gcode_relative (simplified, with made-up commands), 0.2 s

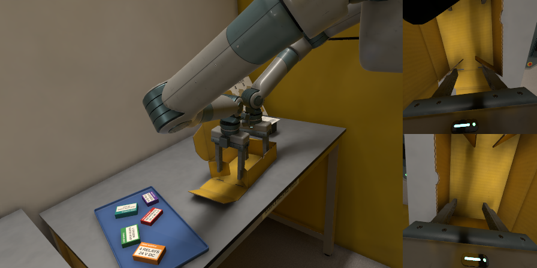R 562 -70 15, 0 0 -100, 98 21 0, 78. L 533 108 46, 9 2 -100, -97 -22 -9, 76. Base. Camera -135 725 584, 74 -56 -38, -64 -76 -12

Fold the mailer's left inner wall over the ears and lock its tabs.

T1 G91 G1 X0.0 Y0.0 Z0.0 A0.0 B0.0 C0.0 S77.7
T2 G91 G1 X1.3 Y-4.5 Z-0.4
